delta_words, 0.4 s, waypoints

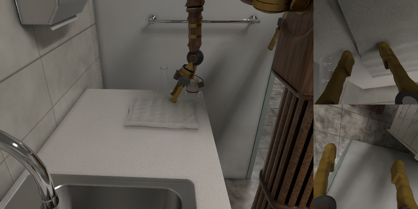R 556 280 1044, 0 100 -1, -100 0 6, 100. L 80 502 1018, -40 92 7, -8 4 -100, 47. Camera 538, 0 47 88, 100 1 0

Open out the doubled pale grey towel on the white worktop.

R right 0 tipaway 0 L left 2 down 9 near 4 tipnear 2 ccw 1 tipleft 1
